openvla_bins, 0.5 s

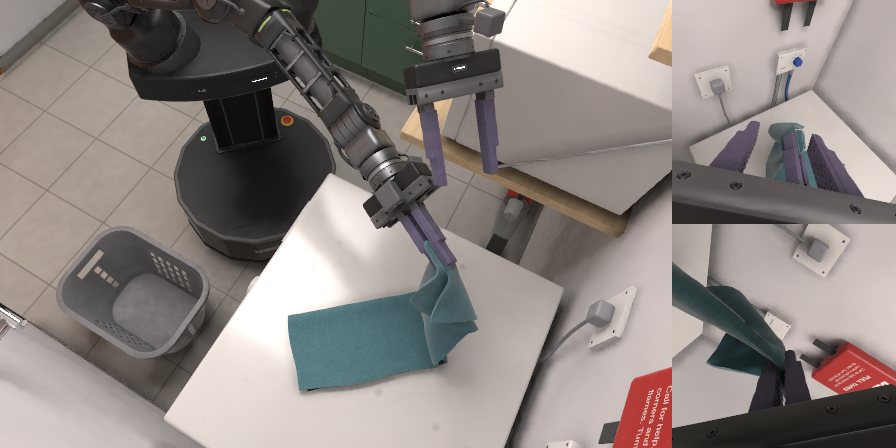R 159 54 744, 48 82 -31, 65 -57 -50, 6. L 170 -71 661, 20 95 25, -96 23 -13, 60. Camera 1810, 1 -44 -90

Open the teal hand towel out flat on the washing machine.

101 153 164 153 147 131 9 128 128 127 128 128 128 140
